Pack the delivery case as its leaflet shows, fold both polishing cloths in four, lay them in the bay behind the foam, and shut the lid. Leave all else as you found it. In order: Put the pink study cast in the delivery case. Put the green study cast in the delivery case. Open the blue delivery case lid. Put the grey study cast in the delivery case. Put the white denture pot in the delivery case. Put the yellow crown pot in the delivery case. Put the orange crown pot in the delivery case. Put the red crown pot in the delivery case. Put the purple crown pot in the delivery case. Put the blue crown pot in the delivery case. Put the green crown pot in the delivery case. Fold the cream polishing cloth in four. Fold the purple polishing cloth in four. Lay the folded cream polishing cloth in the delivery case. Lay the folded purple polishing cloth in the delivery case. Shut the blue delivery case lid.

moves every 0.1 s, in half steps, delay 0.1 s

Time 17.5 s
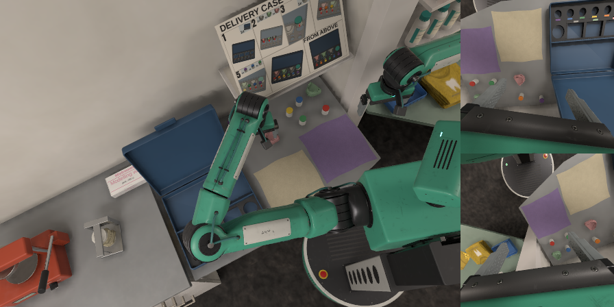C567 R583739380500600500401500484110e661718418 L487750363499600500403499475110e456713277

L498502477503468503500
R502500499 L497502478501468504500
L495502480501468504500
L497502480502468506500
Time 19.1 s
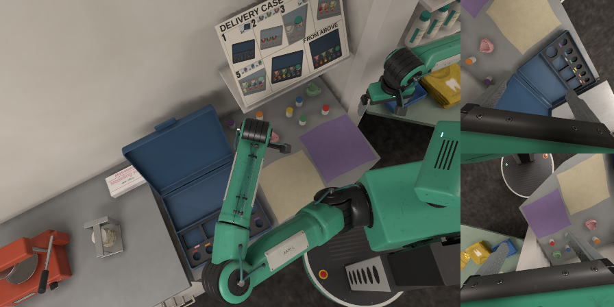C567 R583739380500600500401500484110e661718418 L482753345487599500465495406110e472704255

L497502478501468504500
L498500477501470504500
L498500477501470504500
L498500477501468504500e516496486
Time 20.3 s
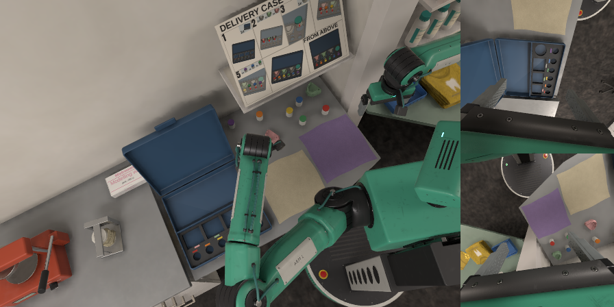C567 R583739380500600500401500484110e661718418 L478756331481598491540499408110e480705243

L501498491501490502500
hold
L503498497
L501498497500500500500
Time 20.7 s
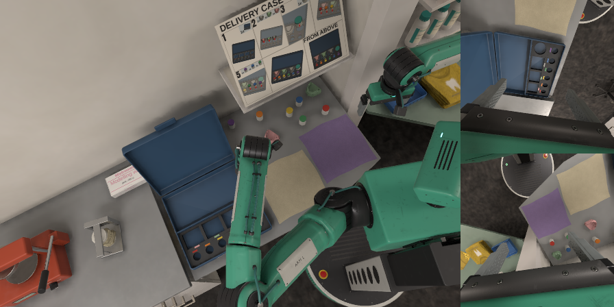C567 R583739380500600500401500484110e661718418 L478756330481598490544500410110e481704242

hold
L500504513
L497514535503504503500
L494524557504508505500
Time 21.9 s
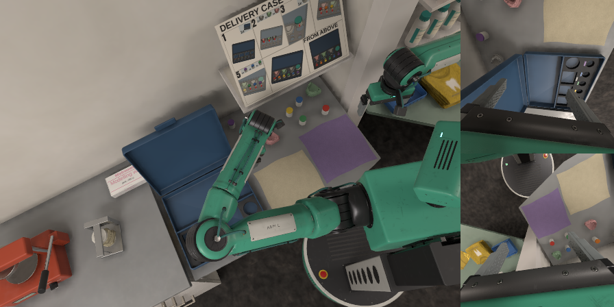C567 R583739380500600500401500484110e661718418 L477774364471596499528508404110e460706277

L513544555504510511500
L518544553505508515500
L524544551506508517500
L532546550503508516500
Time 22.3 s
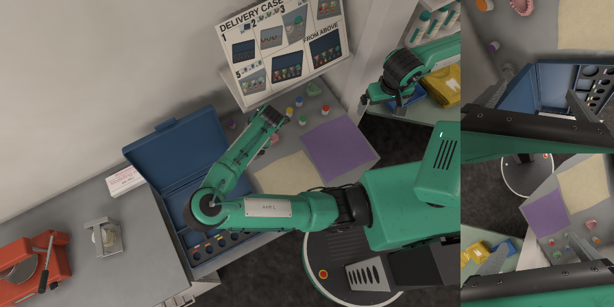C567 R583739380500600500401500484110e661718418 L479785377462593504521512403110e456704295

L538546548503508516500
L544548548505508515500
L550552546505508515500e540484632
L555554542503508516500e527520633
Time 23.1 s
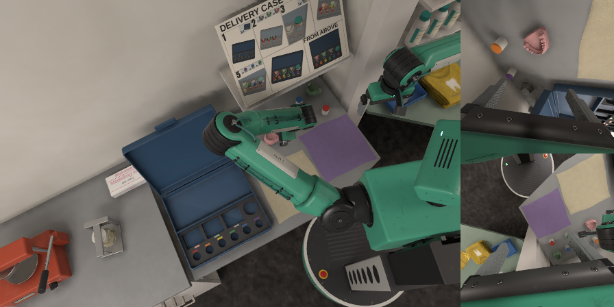C567 R583739380500600500401500484110e660718418 L499808396443581513506520402110e467705348

L513504502e505516520
Le502504506
L501498497500500500500
hold
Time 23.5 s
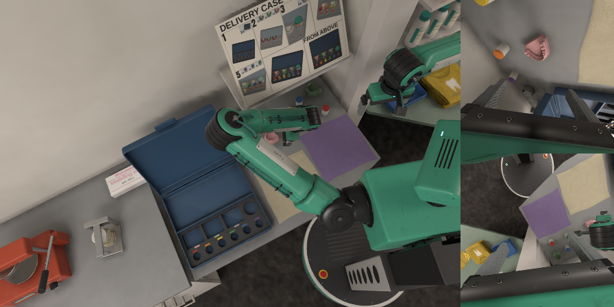C567 R583739379500600500401500484110e660717418 L501809397442580514505521402110e468709354

hold
hold
L504494499
hold
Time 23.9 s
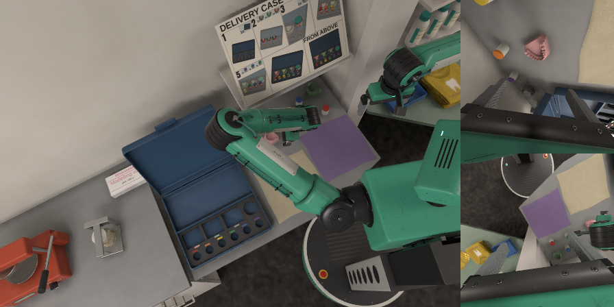C567 R583739380500600500401500484110e661718418 L501810397442580514505521402110e468709354

hold
L503500497
L502504499497508499500
L503510501495516498494
L503516501492520494500
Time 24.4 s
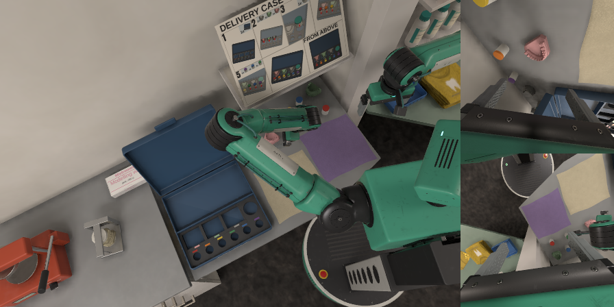C567 R583739380500600500401500484110e661718418 L501810397443581516501519402110e467709353

L505520502489524493497
L506522504489528493500
L504522505491528493496
L503522503491528493500
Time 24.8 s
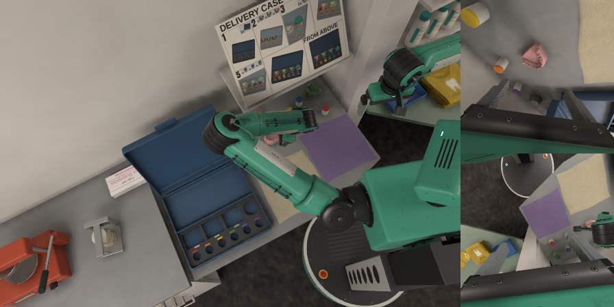C567 R583739380500600500401500484110e661718418 L502815398450584519485513402101e466711351

L503522503489528493497
L503522503489526493500
L503522503490526491496
L503520503490528491500
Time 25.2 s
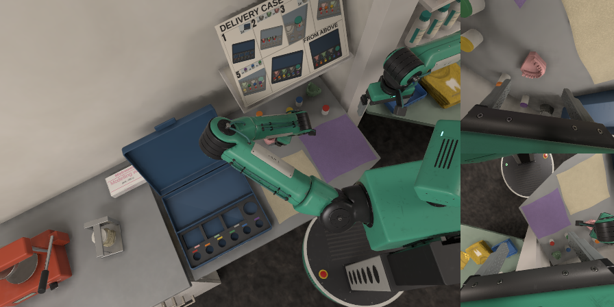C567 R583739380500600500401500484110e661718418 L502821400460589521463506407090e462714348

L503520503489528493496
L505522502489528493500
L505520502491526493500
L503514501494520494500
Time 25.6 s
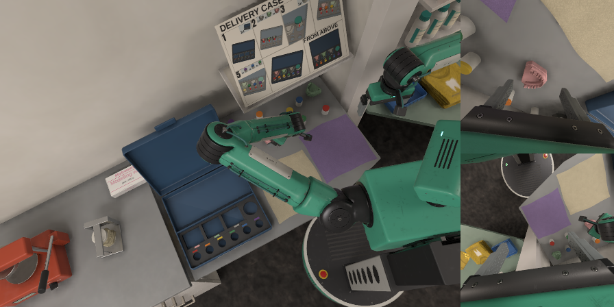C567 R583739380500600500401500484110e661718418 L502826401470593522444501417086e460716346

L502510499494514496500
Le497508499
L504500499500502500503
L503498497
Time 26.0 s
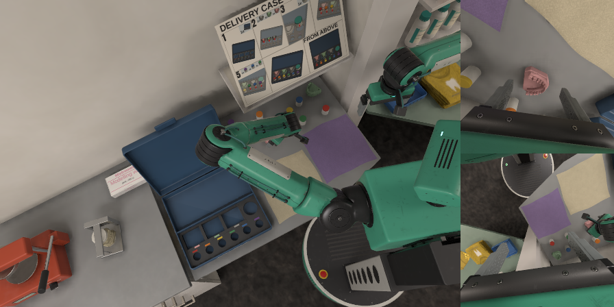C567 R583739380500600500401500484110e661718418 L502828401475595521437500422086e459718345

hold
L501498497500500500496
hold
hold
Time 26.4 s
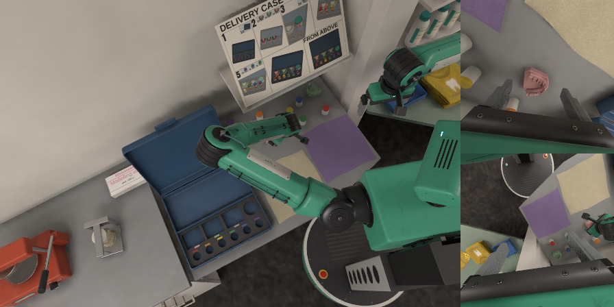C567 R583739380500600500401500484110e661718418 L502828401475595521437500423086e459718345

hold
L499506503
L495514504497498499497
L492522507496498495507
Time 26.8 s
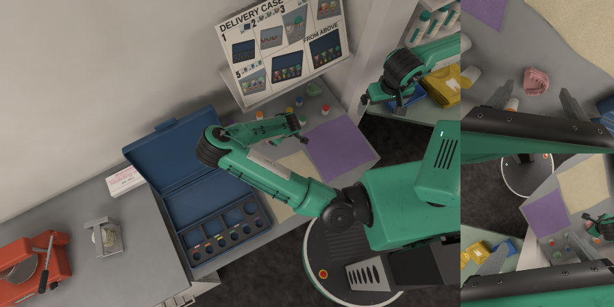C567 R583739380500600500401500484110e661718418 L502830401475595521437500423082e459719346

L489528510495500493500
L487530511494500496500
L489528510496500495500
L494520506496500495500
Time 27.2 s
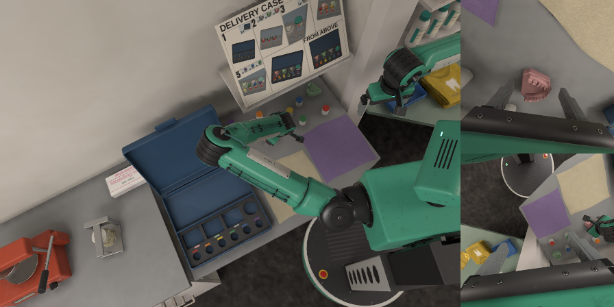C567 R583739380500600500401500484110e661718418 L499835403478596517437500422082e459721347

L497514503497500497503
hold
L502500499500500500495
hold
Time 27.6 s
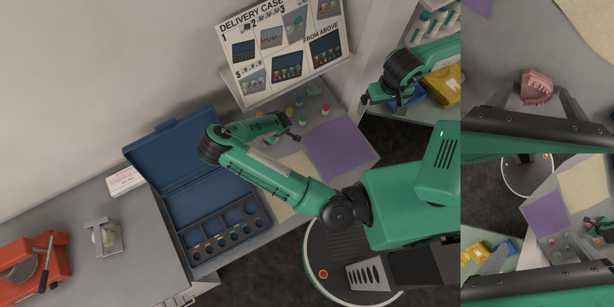C567 R583739380500600500401500484110e661718418 L498839405481597515437500422085e459723348

hold
hold
hold
L501498497500500500493
hold
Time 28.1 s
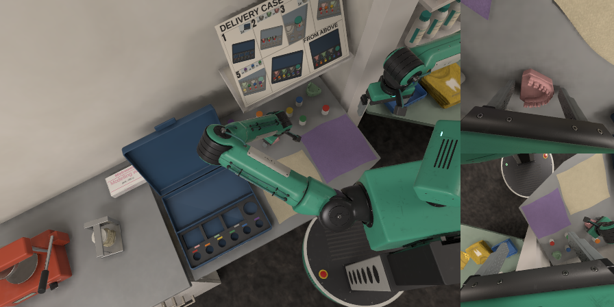C567 R583739380500600500401500484110e661718418 L498839405481597515437500422073e459723348

L502496499500500500493
hold
L502498499501500502493
hold
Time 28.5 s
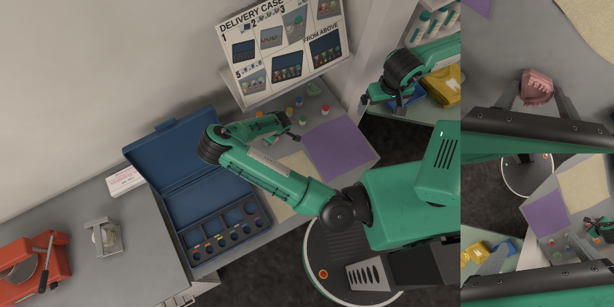C567 R583739380500600500401500484110e661718418 L498839405481597515437500422061e459723348

L503498497502500499493
hold
L501498497500500500500
hold
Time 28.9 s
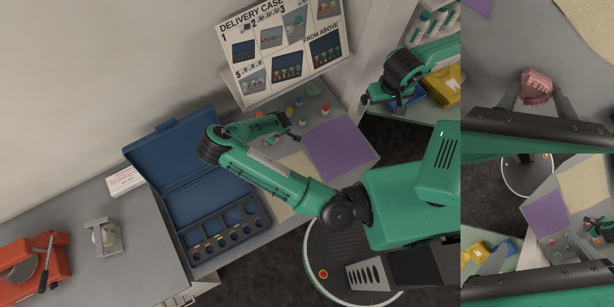C567 R583739380500600500401500484110e661718418 L498839405481597515437500422060e459723348

hold
L510480486503498503500
L517458471507496508500
L515446459507494508500
L510446448505492507500
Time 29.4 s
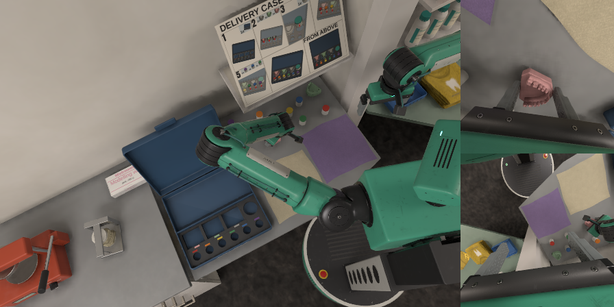C567 R583739380500600500401500484110e661718418 L500833401477596518439500421060e458720343

L491452444501490502500
L471460442497488497500
L453464438496486495500
L445468439497486497500
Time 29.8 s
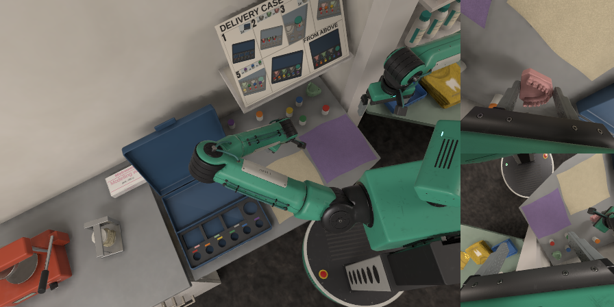C567 R583739380500600500401500484110e661718418 L497825390476596517444501417060e453719330

L456478454497490497500
L473486471497494499500
L481490481498496501500e491536456
L481492483498496501500e490550453
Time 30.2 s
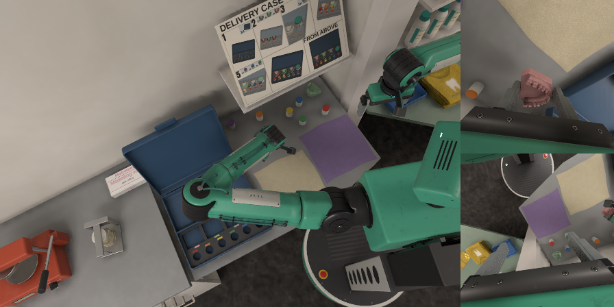C567 R583739379500600500401500484110e661718418 L488820380478597514451501413060e447728307

L478492480497496499500e489576444
L481492481e493560456
L483492481500498500500e502494476
L473490471497494499500e516412480
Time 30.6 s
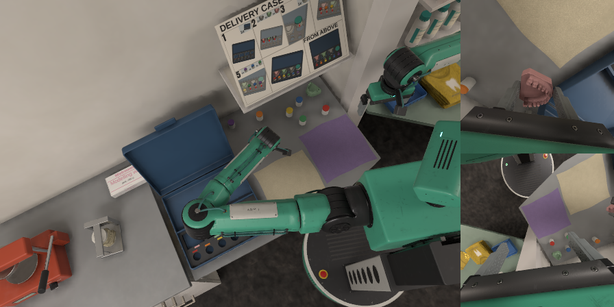C567 R583739380500600500401500484110e661718418 L483819377479597512453500412060e445742296

L457486456497492497500e531372468
L445486445499488496500e541376458
L439490439499484496500e543400460
L437496435497480497500
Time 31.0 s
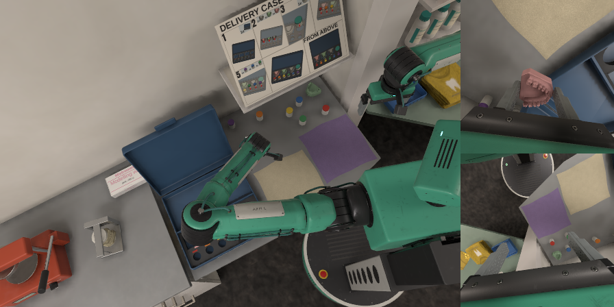C567 R583739380500600500401500484110e661718418 L474817369480597510458500409060e451718289

L438496437499478498500
L439496439499478498500
L436496438499478498500
L434496438500476500500
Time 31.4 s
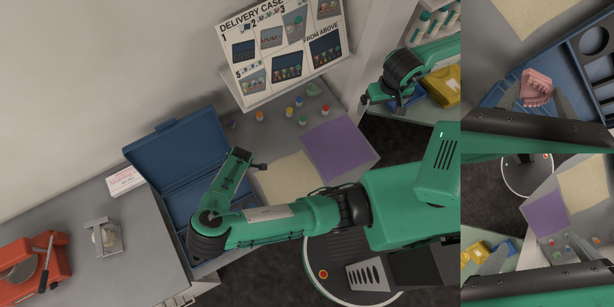C567 R583739380500600500401500484110e661718418 L457817353481598505476500403060e462701278

L435496436498476501500
L437496435498478501500
L440496436500478500500
L442496437499476498500
